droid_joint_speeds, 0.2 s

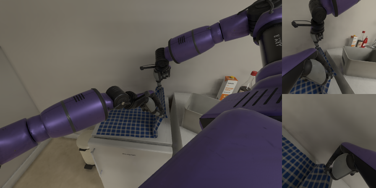R joints -38 123 18 104 64 -59 88, 740 -745 178, -9 -14 -99, 76 -65 2, 0, tips 27 68 217, 29 93 218, 11 79 110, -17 75 98, -38 73 89. L joints 79 -13 -90 77 -105 36 -126, 489 -515 177, -47 -43 -77, -65 76 -3, 0, tips 28 -76 214, 28 -101 219, 12 -79 109, -18 -75 98, -39 -73 89. Torso joints 521. Head -38 34. Camera 113 -54 726, 65 -51 -57, -61 -79 1

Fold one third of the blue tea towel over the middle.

[0.14, -0.21, -0.13, 0.05, -0.09, 0.02, -0.07, 1.00, 0.000, 0.000, 0.000, 0.000, 0.000, 0.000, 0.000, 0.000, 0.000, 0.000, 0.000, 0.000, 0.000, 0.000, 0.000, 0.01, -0.16, -0.06, -0.07, -0.12, 0.00, 0.06, 1.00, 0.000, 0.000, 0.000, 0.000, 0.000, 0.000, 0.000, 0.000, 0.000, 0.000, 0.000, 0.000, 0.000, 0.000, 0.000, 0.000, 0.00, 0.00]
